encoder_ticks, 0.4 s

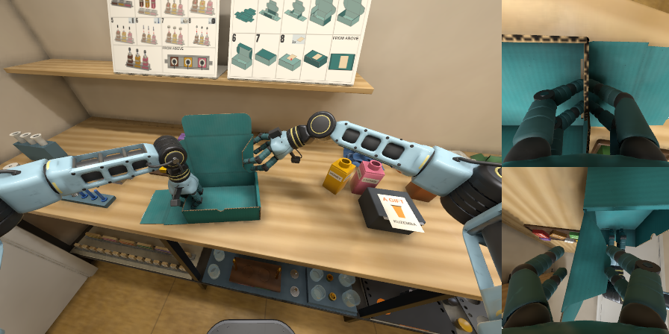R joints 88 41 -88 90 123 -45 -140, 551 -8 156, 17 80 -57, -98 13 -11, 58, tips 18 -37 131, 19 37 131, -19 38 131, -19 -37 131. L joints 92 50 -100 103 -91 81 147, 471 203 16, 1 0 -100, -6 100 0, 0, tips 19 5 129, 19 -6 129, -19 -3 130, -19 8 130. Torso joints 571. Base. Head 0 43. Camera 131 -2 497, 73 0 -68, 0 -100 0
3054,2517,1051,3078,3445,1536,450,58,18,-37,131,19,37,131,-19,38,131,-19,-37,131,3097,2617,906,3225,1012,2968,3717,0,19,5,129,19,-6,129,-19,-3,130,-19,8,130,571,0,0,2048,2047,2537

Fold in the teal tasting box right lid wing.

3056,2504,1048,3073,3439,1542,461,48,18,-32,131,19,32,131,-19,31,131,-19,-32,131,3082,2613,896,3219,1001,2950,3717,0,19,-24,108,19,34,93,-19,35,94,-19,-32,94,570,0,0,2048,2046,2537
